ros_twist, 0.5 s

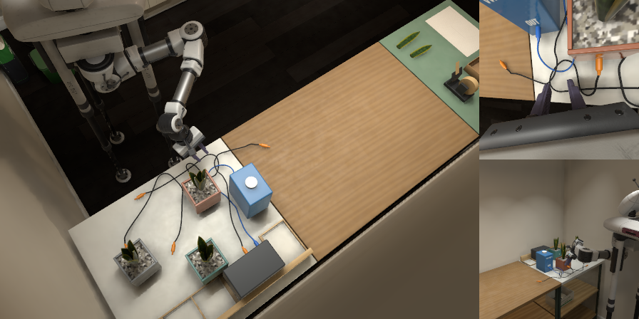R 578 269 106, 23 38 -90, 44 -86 -25, 32. Base. Camera 1221 162 1465, -39 16 -91, 31 95 4

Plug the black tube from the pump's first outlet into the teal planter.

twist: {linear: {x: -0.035, y: 0.261, z: 0.001}, angular: {x: -0.19, y: -0.26, z: 0.71}}
gripper: {position: 0.032}
cmd_vel: {linear: {x: 0.000, y: 0.000}, angular: {z: 0.000}}
